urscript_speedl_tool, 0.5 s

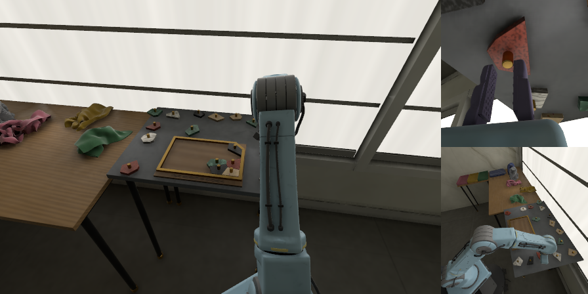R 195 560 696, 0 100 0, -88 0 48, 21. Base. Head -27 40. Camera 1446, 0 64 77, 100 0 0

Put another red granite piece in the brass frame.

speedl(in_tool([-0.001, -0.003, 0.032, 0.00, -0.01, 0.00]), a=5)
rq_move(230)
set_base([0.000, 0.000, 0.000])
set_head([0.00, 0.00])
